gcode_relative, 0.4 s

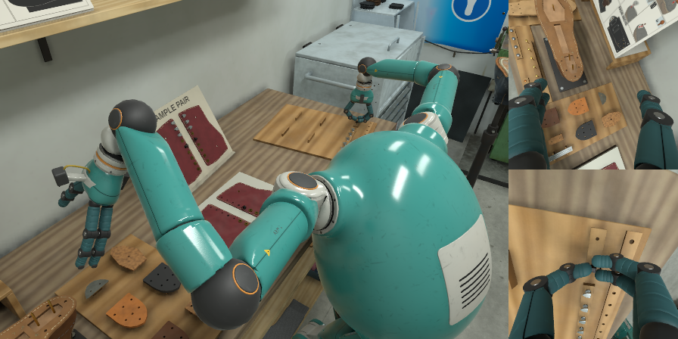R 503 -531 851, 1 0 -100, -79 -61 0, 1, tips 0 -11 130, 12 6 130, -12 9 131. L 244 625 1129, 20 54 -82, 98 -7 19, 126, tips 0 75 145, 12 -74 147, -12 -74 147. Base. Camera -338 676 1611, 64 -50 -58, -62 -79 0

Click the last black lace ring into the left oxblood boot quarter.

T1 G91 G1 X-0.2 Y0.2 Z4.5 A0.0 B0.0 C0.0 S0.1
